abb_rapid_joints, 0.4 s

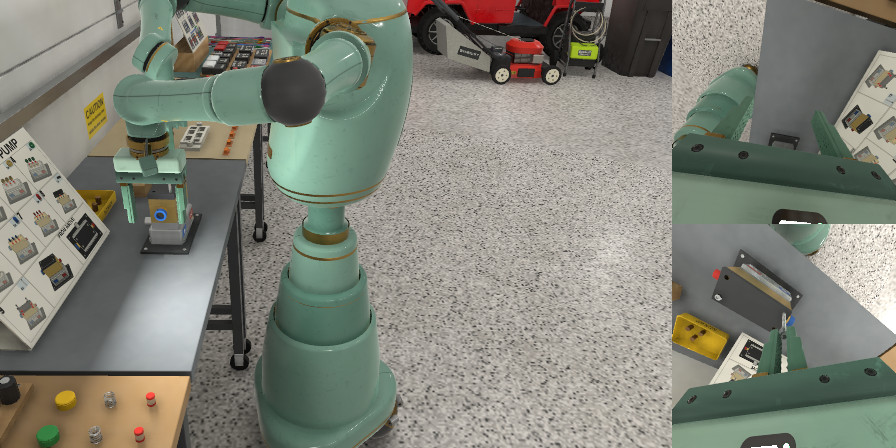R joints 106 -3 -109 90 -101 84 -151, 382 73 1081, 0 0 -100, -57 82 0, 9. L joints 106 66 -113 115 -118 92 -81, 398 328 1070, 0 0 -100, 98 -21 0, 77. Torso joints 441. Base. Camera 331 1276 1567, -24 -84 -49, -97 25 4
T_ROB_R: MoveAbsJ [105.6,-2.9,-109.5,89.6,-100.7,83.9,-151.1], vmax, fine, tool0;
T_ROB_R: g_MoveTo 8.7;
T_ROB_L: MoveAbsJ [105.6,66.4,-113.5,115.3,-118.0,91.9,-81.3], vmax, fine, tool0;
T_ROB_L: g_MoveTo 76.9;
Set_torso [441.1];
Set_base [0.0,0.0,0.0];

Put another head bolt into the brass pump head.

T_ROB_R: MoveAbsJ [104.6,-3.3,-110.1,89.1,-101.3,83.1,-150.7], vmax, fine, tool0;
T_ROB_R: g_MoveTo 0.0;
Set_base [0.0,-0.1,0.0];
